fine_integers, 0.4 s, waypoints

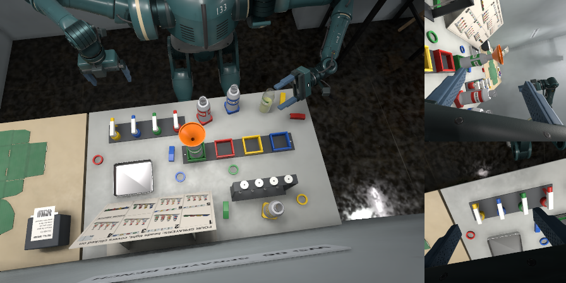R 287 -346 286, 0 0 -100, 0 100 0, 110. L 403 237 231, 42 -90 -7, -39 -25 88, 86. Base. Camera 826 -50 1021, -34 3 -94, 13 99 -1
28721,-34613,28642,-2,31415,0,11000,40332,23743,23106,16864,-365,7014,8596,0,0,0

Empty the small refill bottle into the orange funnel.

28706,-34608,28649,-3,31412,-3,11000,36381,26851,20458,17409,-4172,10641,8596,-21,0,0
